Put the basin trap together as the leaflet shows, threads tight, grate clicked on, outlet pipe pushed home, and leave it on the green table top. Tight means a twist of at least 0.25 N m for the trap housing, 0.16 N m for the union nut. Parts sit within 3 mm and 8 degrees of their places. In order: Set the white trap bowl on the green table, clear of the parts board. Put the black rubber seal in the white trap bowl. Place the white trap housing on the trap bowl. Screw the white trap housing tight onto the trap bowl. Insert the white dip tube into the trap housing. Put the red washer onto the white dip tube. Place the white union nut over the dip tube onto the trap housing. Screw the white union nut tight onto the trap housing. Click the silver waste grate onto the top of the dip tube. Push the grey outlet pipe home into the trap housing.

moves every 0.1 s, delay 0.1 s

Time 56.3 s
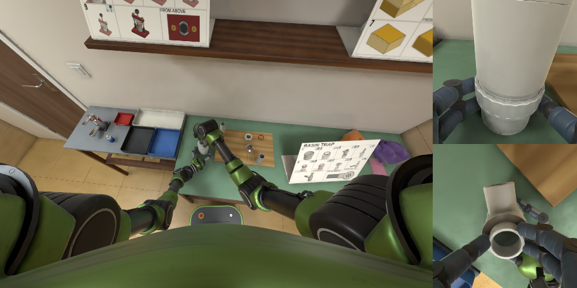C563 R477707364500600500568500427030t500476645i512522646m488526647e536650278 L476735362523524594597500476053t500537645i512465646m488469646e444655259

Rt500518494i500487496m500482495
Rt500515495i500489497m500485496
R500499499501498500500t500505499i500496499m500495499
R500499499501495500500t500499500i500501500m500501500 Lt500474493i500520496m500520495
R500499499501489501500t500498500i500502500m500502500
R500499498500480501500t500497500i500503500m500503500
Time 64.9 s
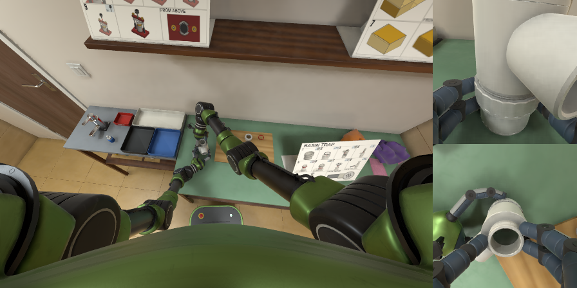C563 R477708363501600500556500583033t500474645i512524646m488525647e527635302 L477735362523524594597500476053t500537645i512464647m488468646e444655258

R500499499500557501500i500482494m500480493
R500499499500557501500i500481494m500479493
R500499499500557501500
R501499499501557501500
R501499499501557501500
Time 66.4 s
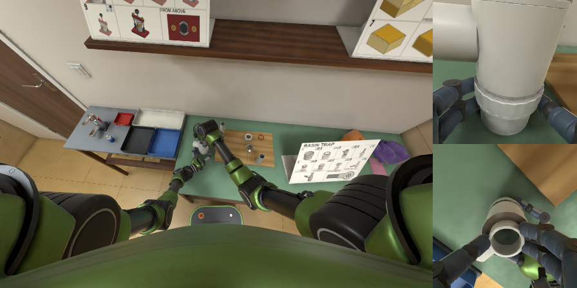C563 R477708364499600500568500427031t500476645i512523646m488525647e536650278 L476735362523524594597500476053t500537645i512464646m488468646e444655259

R500499499500498500500t500518494i500486496m500484495
R500499499500495500500t500506499i500495499m500494499
R500499499500489500500t500499500i500501500m500501500
R501499499500480500500t500498500i500502500m500502500
R501499498500463500500t500497500i500503500m500503500
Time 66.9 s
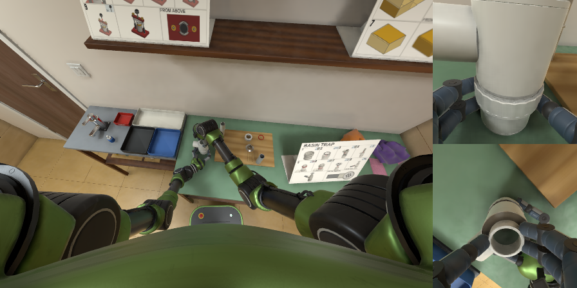C563 R477708364500600500573500432034t500474645i512525647m488526647e536649279 L476735362523524594597500477053t500537645i512464646m488468646e444655259

R501499498500446500500t500496500i500504500m500504500
R500499498500433501500t500496500i500504500m500504500
R500499499500427501500t500496500
R499499500500425502500t500498500
R499498499500424502500
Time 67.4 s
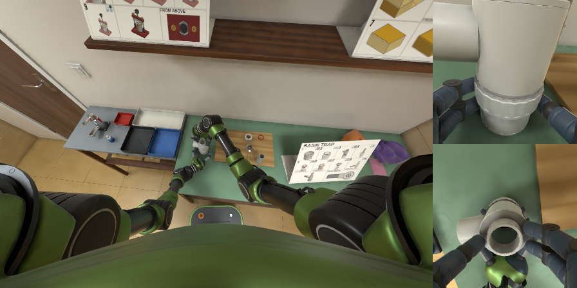C563 R477708363501600500600499500044t500469645i512530647m488530647e534645288 L476735362523524594597500477053t500537645i512464647m488468646e444655259

R499498499499424501500
R500498498499424501500
R500498498499424500500
R501498498499428500500
R500498497499447500500
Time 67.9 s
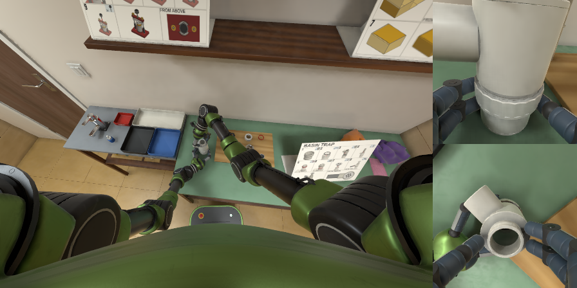C563 R477708363500600501552499585045t500468645i512530647m488531647e525633304 L477735362523524594597500477053t500537645i512464647m488468646e444655258

hold
hold
hold
hold
hold
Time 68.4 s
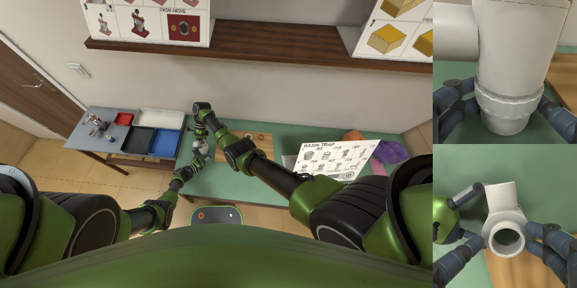C563 R477708363499600500518500598045t500468645i512530647m488531647e521628307 L477735362523524594597500477053t500537645i512464647m488468646e444655258

R501499499
hold
R502499499
hold
R502500499
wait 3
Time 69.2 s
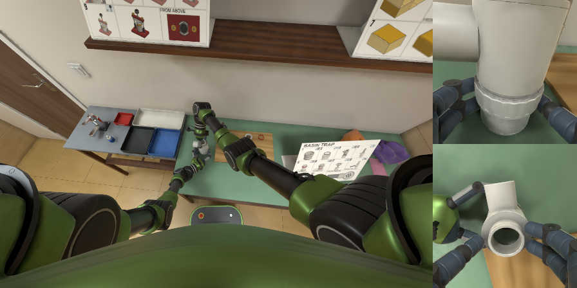C563 R477708363500600500519500598045t500468645i512530647m488531647e521628307 L477735362523524594597500477053t500537645i512464647m488468646e444655258

Rt500504500i500496500m500495500
R501499499500502500500i500495500
R501499499500504500500t500505500i500495500m500494500
R501499499500509500500t500505500i500495500m500494500
R500499498500523500500t500504500i500495500m500494500
R500499498500537500500t500504499i500497499m500496499
